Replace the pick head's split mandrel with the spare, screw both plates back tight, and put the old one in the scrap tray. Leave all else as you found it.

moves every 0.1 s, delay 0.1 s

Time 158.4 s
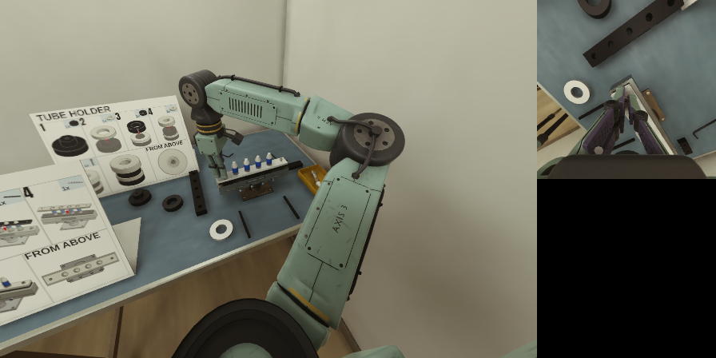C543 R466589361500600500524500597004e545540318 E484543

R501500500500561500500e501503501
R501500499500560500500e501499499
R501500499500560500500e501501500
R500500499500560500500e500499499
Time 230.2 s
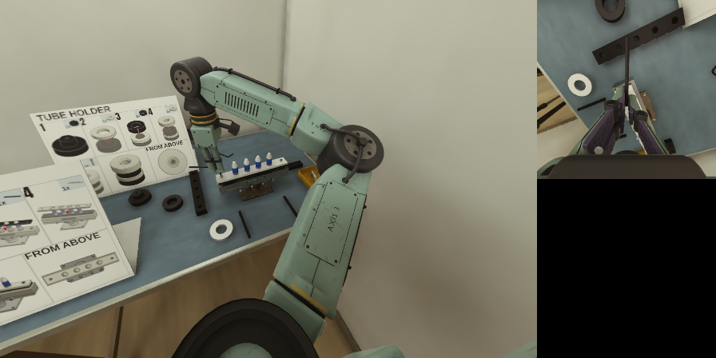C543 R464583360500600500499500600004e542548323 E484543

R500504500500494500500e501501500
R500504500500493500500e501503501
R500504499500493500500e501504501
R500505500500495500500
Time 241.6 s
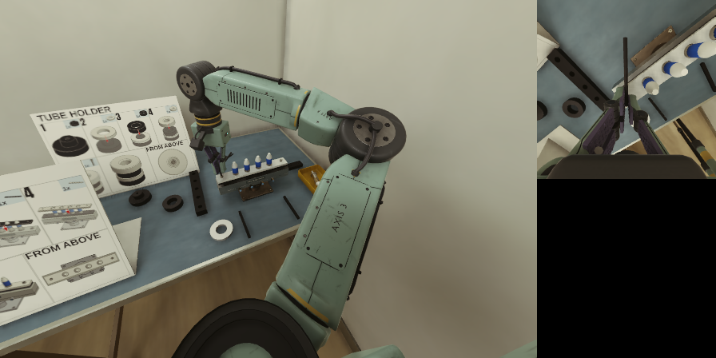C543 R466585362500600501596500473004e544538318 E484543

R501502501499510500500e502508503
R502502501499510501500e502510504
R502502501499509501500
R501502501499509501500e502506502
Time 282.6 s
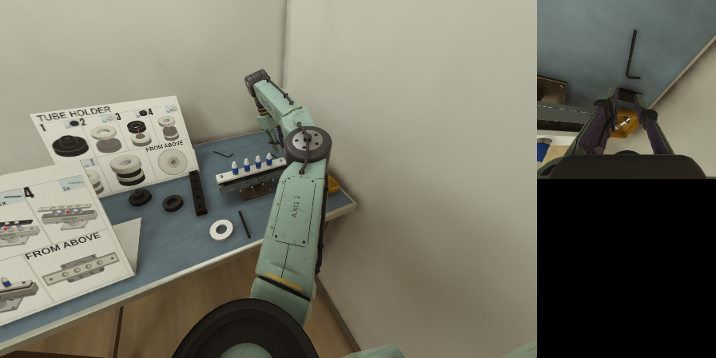C543 R516596411534593491563484576026e525553332 E484543

hold
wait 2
R500496499
R499489498
R498478496e496485497
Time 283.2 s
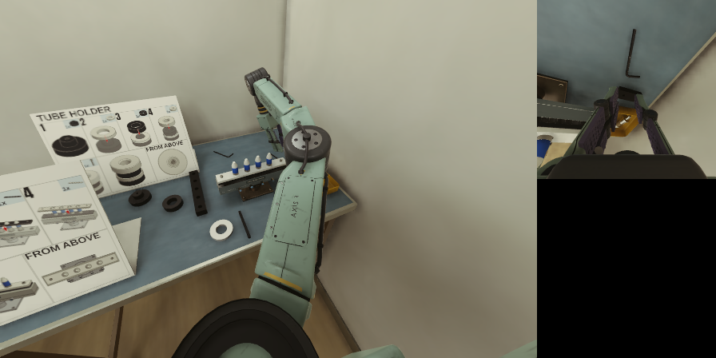C543 R516595410535593491563484576026e524552332 E484543

R497468494
R495456492
R493449491501499501500e489474494
R492448489504498502500e499469487
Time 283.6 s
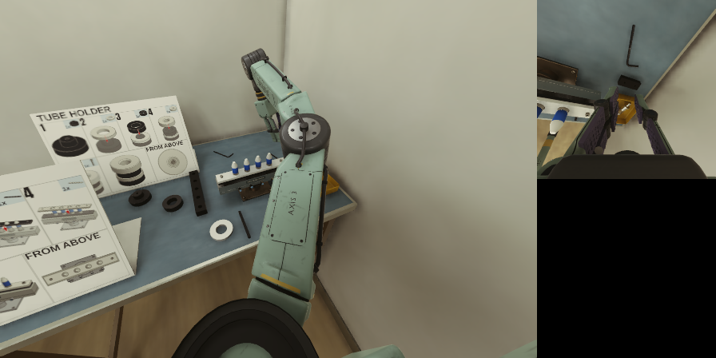C543 R514580408534593491563484576026e522545331 E484543

R492452486508498504540e516470481
R490462485513496507540e535474474
R488470483518494510540
R486480481523493513540e563493462
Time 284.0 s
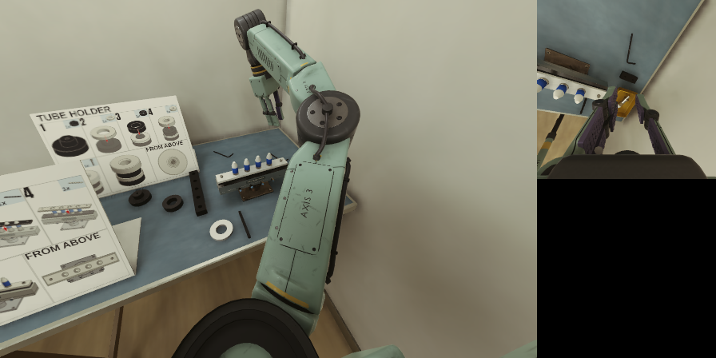C543 R510562402528596507561477576032e528533323 E484543

R485485480526492515540e566508463
R487488482524492514536e557519469
R490491486518494511500e540525481
R493495491512496508500e525523491
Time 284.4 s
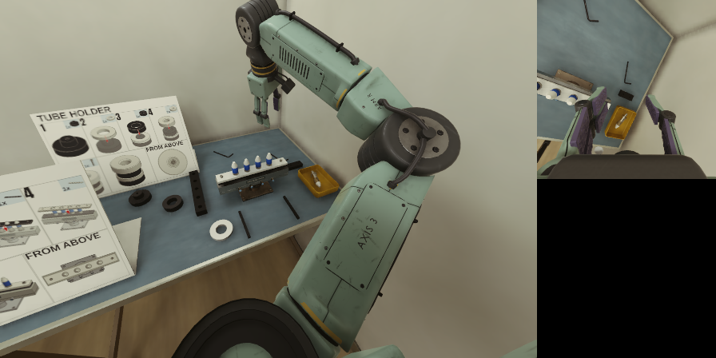C543 R504555394508591541558462572067e553534308 E484543

R496497495508497505500
R498498498
hold
hold
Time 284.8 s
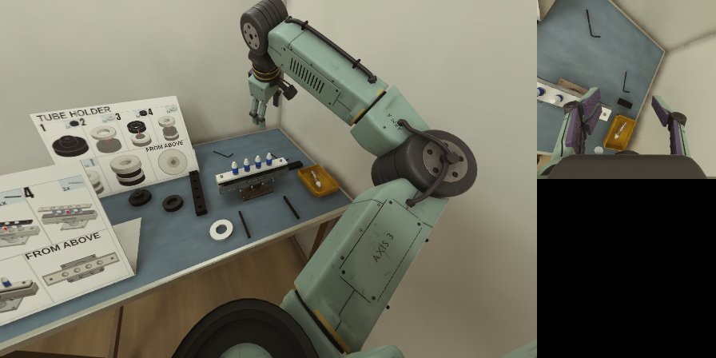C543 R503554392502587550558458570080e560540305 E484543

hold
hold
hold
hold
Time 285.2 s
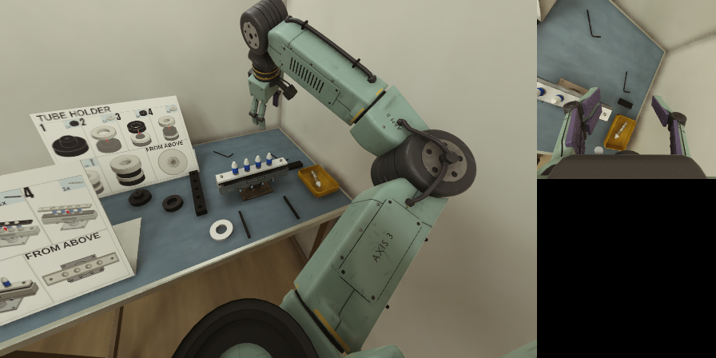C543 R503554392501587550558459570080e560540305 E484543

hold
hold
hold
hold
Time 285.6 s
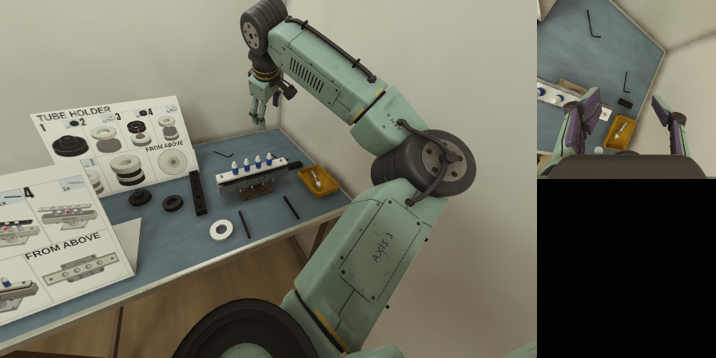C543 R503554392501587550558459570080e560540305 E484543

done
